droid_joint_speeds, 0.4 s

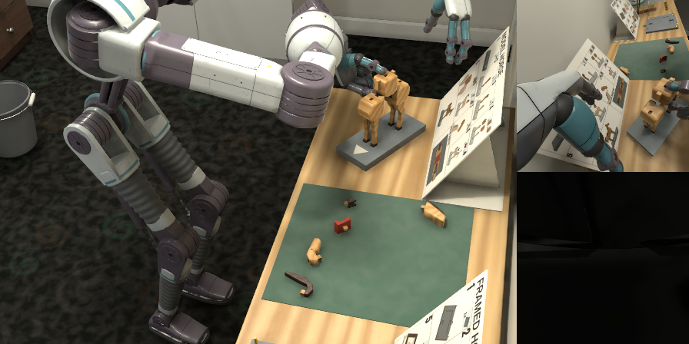R joints 102 -4 -102 107 30 -114 -59, 595 203 185, 97 -24 1, 2 2 -100, 28, tips 21 23 153, 22 89 155, 9 55 79. L joints 77 57 -37 94 94 -83 -17, 715 336 249, -21 -10 -97, -66 75 6, 119, tips 21 14 152, 30 -130 154, 6 -130 154. Torso joints 467. Camera 1038 -1330 1290, -35 66 -66, 91 41 -7

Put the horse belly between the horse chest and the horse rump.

[-0.14, 0.02, 0.06, -0.02, -0.16, -0.03, -0.11, 0.88, 0.000, 0.000, 0.000, 0.000, 0.000, 0.000, 0.000, 0.000, 0.000, 0.00, 0.00, 0.00, 0.00, 0.00, 0.00, 0.00, 0.00, 0.000, 0.000, 0.000, 0.000, 0.000, 0.000, 0.000, 0.000, 0.000, -0.001]
